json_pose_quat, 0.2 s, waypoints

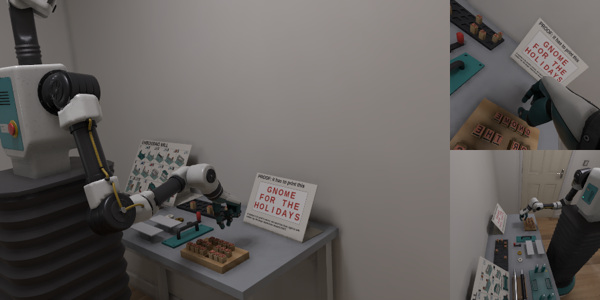R 396 -325 88, -2 4 -100, 100 -9 -2, 3, tips 15 35 123, 16 62 124, 6 43 73, -10 40 65, -22 39 59. Base. Camera -554 -1146 595, 75 63 -20, 63 -78 -8
{"arm": {"position": [0.396, -0.325, 0.088], "rotation": [0.019, -0.739, -0.674, -0.005], "gripper": 0.003, "thumb": [0.015, 0.035, 0.123], "index": [0.016, 0.062, 0.124], "middle": [0.006, 0.043, 0.073], "ring": [-0.010, 0.040, 0.065], "little": [-0.022, 0.039, 0.059]}, "base": [0.000, 0.000, 0.000]}

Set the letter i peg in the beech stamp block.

{"arm": {"position": [0.459, -0.288, 0.092], "rotation": [-0.002, -0.744, -0.669, 0.001], "gripper": 0.009, "thumb": [0.015, 0.029, 0.124], "index": [0.015, 0.064, 0.125], "middle": [0.006, 0.043, 0.074], "ring": [-0.010, 0.040, 0.066], "little": [-0.022, 0.040, 0.058]}}
